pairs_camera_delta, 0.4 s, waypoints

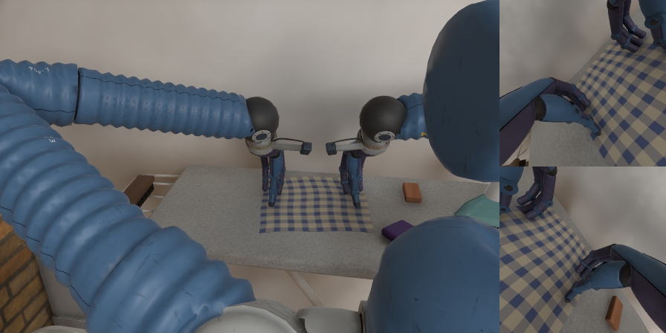R 236 63 994, 4 91 42, -7 -41 91, 42, tips 15 13 144, 23 70 142, 6 70 142, -10 71 137. L 55 64 1006, 3 91 41, -21 41 -89, 42, tips 15 -13 144, 23 -70 142, 6 -70 142, -11 -71 137. Camera 1407, -3 -90 -44

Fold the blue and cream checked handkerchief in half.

R: position x=+1 y=+6 z=+3 grip=+1 thumb thumb_x=+0 thumb_y=+0 thumb_z=+0 index index_x=+0 index_y=+0 index_z=+0 middle middle_x=+0 middle_y=+0 middle_z=+0 ring ring_x=+0 ring_y=+0 ring_z=+0 | L: position x=+0 y=+7 z=+3 grip=+1 thumb thumb_x=+0 thumb_y=+1 thumb_z=+0 index index_x=+0 index_y=+0 index_z=+0 middle middle_x=+0 middle_y=+0 middle_z=+0 ring ring_x=+0 ring_y=+0 ring_z=+0
